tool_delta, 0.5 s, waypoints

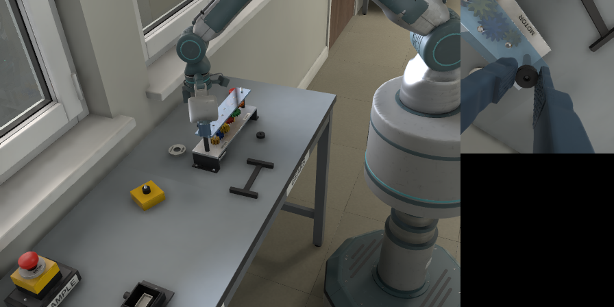R -126 730 1049, 1 100 -8, 16 -8 -98, 25. Base. Camera 858, -5 61 79, 100 8 0

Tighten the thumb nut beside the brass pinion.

R488493499500489626475
